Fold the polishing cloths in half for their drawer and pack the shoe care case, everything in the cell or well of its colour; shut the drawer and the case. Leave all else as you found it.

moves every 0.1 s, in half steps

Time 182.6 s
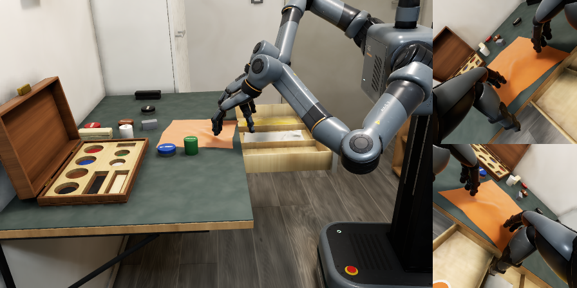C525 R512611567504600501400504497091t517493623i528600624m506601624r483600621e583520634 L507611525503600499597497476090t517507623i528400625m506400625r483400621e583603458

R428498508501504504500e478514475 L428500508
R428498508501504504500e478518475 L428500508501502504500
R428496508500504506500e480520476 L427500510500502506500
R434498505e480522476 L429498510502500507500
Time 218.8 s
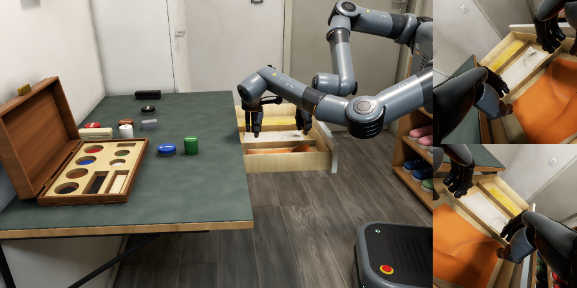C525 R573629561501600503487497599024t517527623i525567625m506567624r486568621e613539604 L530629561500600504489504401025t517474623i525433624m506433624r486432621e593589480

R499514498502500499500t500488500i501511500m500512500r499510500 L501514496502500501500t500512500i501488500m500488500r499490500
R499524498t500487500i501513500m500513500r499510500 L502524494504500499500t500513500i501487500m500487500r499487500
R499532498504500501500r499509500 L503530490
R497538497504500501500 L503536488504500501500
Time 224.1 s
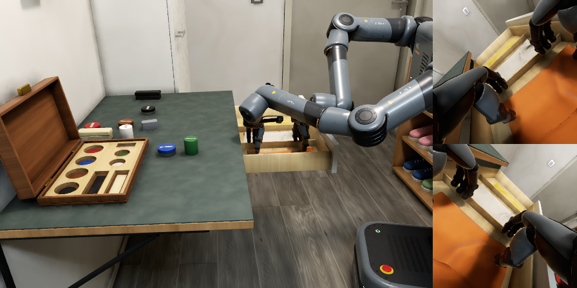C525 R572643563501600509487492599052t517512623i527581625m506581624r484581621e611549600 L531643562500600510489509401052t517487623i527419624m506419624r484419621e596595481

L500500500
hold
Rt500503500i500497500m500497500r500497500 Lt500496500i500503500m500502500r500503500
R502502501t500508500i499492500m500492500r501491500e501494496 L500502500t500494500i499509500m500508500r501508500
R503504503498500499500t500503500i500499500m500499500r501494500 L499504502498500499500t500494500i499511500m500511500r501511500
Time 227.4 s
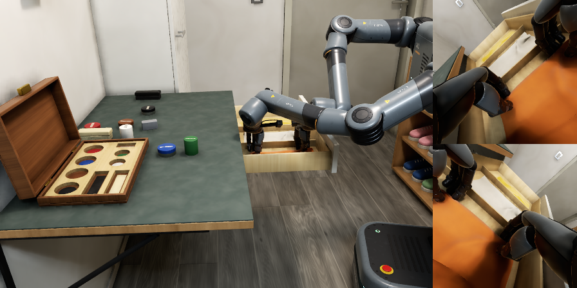C525 R573650564501600503487497599016t519531624i525565625m506563625r486564621e611551602 L531650563500600504489504401011t519467624i525440625m506440625r486437621e596596485

hold
hold
hold
hold
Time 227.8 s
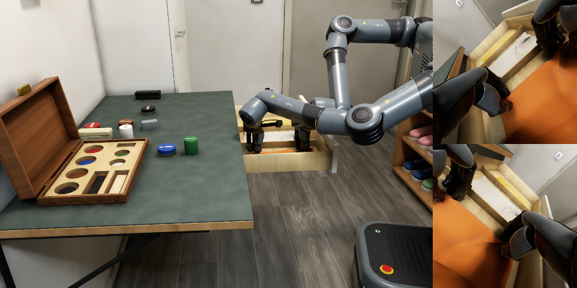C525 R573650564501600503487497599012t519532624i525561625m506560625r486564621e611551602 L531650563500600504489504401011t519467624i525440625m506440625r486437621e596596485

R500502500
hold
hold
Lt502489498i499507498m500507498r500504500
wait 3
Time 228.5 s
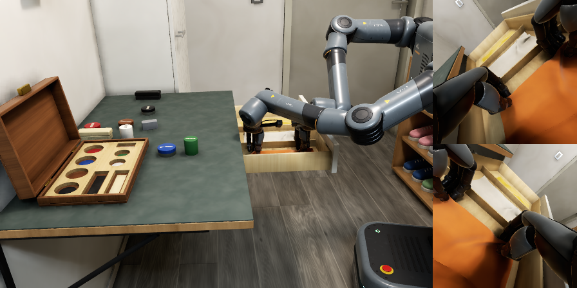C525 R573650564501600503487497599012t519532624i525561625m506560625r486564621e611551602 L531650563500600504489504401000t520461623i524444624m506445623r486440621e596596485

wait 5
Rt502512498i499493499m500493498r500496500
hold
Ri499493498
hold
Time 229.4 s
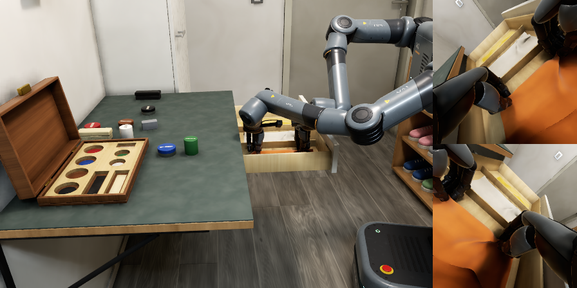C525 R573650564501600503487497599000t520540623i524557625m506554623r486560621e611551602 L531650563500600504489504401000t520460623i524444624m506445623r486441621e596596485

Ri500496499
hold
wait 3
R501498498498500499500 L499496498498500499500
R502492494 L500492494
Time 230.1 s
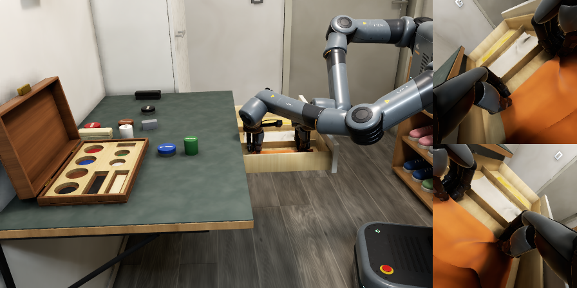C525 R573650564501600502487498599000t520540623i524556625m506554623r486560621e611551602 L531649563500600503489503401000t520460623i524444624m506445623r486441621e596596485

R501484490 L499484489
R498478485 L500478484e497490479
R499474479498500499500 L501476480498500499500
R501472473 L502476478
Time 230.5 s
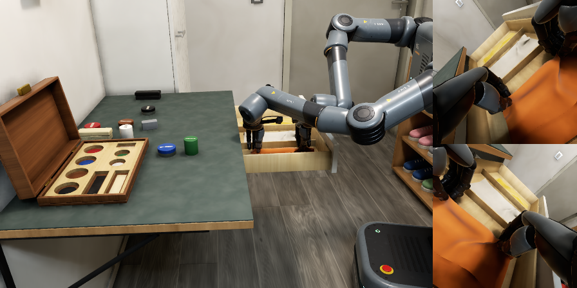C525 R573645561501600501487499599000t520540623i524556625m506554623r486560621e611549601 L531645560500600502489502401000t520460623i524444624m506445623r486441621e595594481

R501474473 L502474478
R499476473 L500474475498500499500
R498474475 L499474473
R498474475498500499500 L500474475
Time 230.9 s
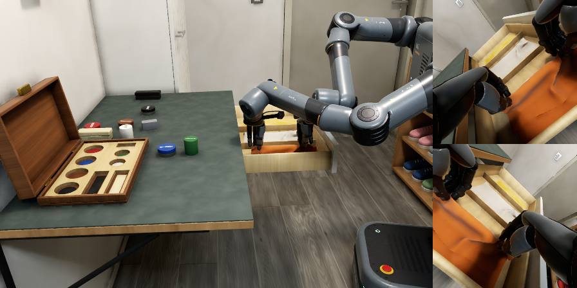C525 R573640555501600501487499599000t520540623i524556625m506554623r486560621e611548598 L531640555500600501489501401000t520460623i524444624m506445623r486441621e596593476

R500474475e502486484 L500474475
R500476475 L500472475
R501476473 L498474475
R503476474 L500476475
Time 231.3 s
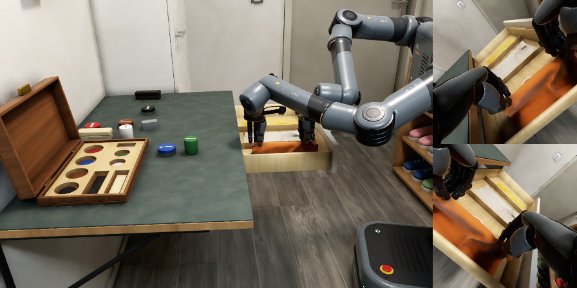C525 R573634549501600500487500599000t520540623i524556625m506554623r486560621e612545595 L531634549500600501489501401000t520460623i524444624m506445623r486441621e596591472

R500476475 L500476475
R500476475 L500478475
R501478473 L499482471
R501484473 L501486473
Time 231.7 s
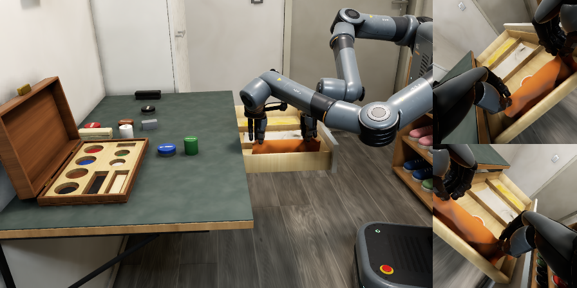C525 R573629543501600500487500599000t520540623i524556625m506554623r486560621e612544591 L531629543500600501489501401000t520460623i524444624m506445623r486441621e597589468

R500492477 L500490477
R501496482 L499494481
R501498488 L499498487
R500498492 L500498494
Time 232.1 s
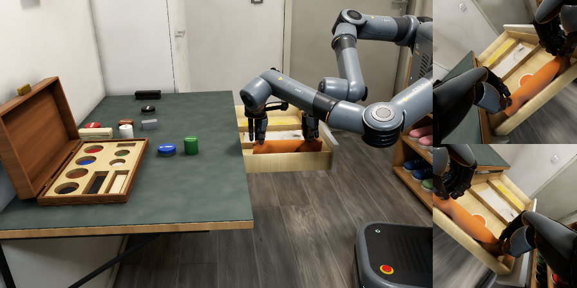C525 R573627539501600501487500599000t520540623i524556625m506554623r486560621e613545588 L531627539500600501489501401000t520460623i524444624m506445623r486441621e598589465

hold
L501500498
hold
hold
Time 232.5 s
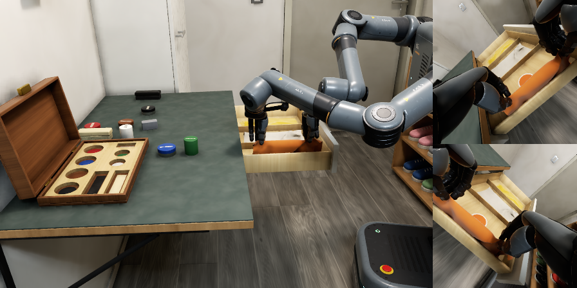C525 R573627538501600500487500599000t520540623i524556625m506554623r486560621e613545587 L531627538500600501489501401000t520460623i524444624m506445623r486441621e598589465

hold
hold
R500504500 L500504500
R501508498 L500508500
R501514498 L500514500
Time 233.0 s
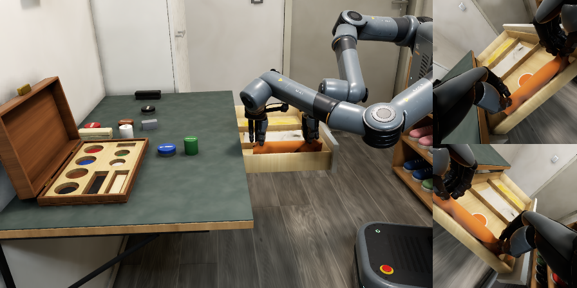C525 R573629538501600500487500599000t520540623i524556625m506554623r486560621e613545587 L531629538500600501489501401000t520460623i524444624m506445623r486441621e598589465

R500520500498500501500 L499520502498500501500
R500522506496500501500 L500524506496500501500
R500522515494500500500 L501524513494500500500
R499522518492500500500 L499522518492500500500
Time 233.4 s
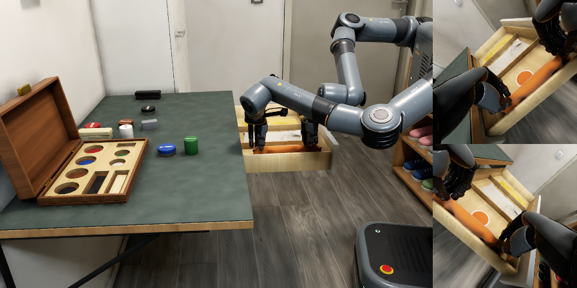C525 R573634540501600497487503599000t520540623i524556625m506554623r486560621e612547589 L531634540500600498489498401000t520460623i524444624m506445623r486441621e598590467

R501522521492500500500e498498531 L501520521490500499500
R500520523490500499500e498494531 L501520519489500501500
R499518520490500499500e498502532 L499518520491500502500
R502516517490500499500e498506532 L499516518492500500500
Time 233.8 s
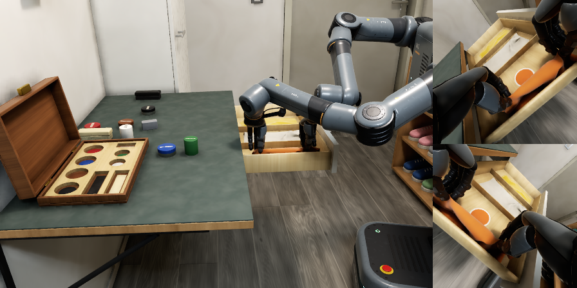C525 R573638544501599489487511599000t520540623i524556625m506554623r486560621e612548595 L531638544500600490489490401000t520460623i524444624m506445623r486441621e596590472

R502516515490500499500e499500527 L500512516490500499500
R500514516489500501500 L500510516489500501500
R500512516489500501500 L502512515489500501500
R502512517492500500500 L502512515489500501500
